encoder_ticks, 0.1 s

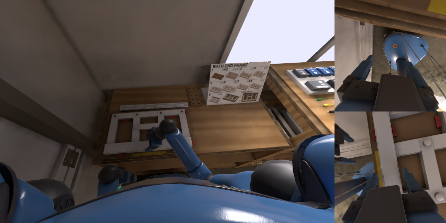R joints -36 -1 122 24 -101 -46, 341 88 889, 0 50 -86, 100 1 1, 68. L joints 3 -44 141 0 -97 -3, 174 220 806, 0 0 -100, 0 -100 0, 94. Torso joints 650. Base. Head -4 56. Camera 101 -5 1564, 56 -4 -83, -7 -100 0
1636,2040,3431,2325,902,1527,68,2079,1546,3653,2049,946,2018,94,650,0,0,2048,2000,2685

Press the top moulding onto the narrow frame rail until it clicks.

1670,2103,3408,2332,838,1517,68,2081,1548,3652,2049,944,2017,94,650,0,0,2048,2000,2685
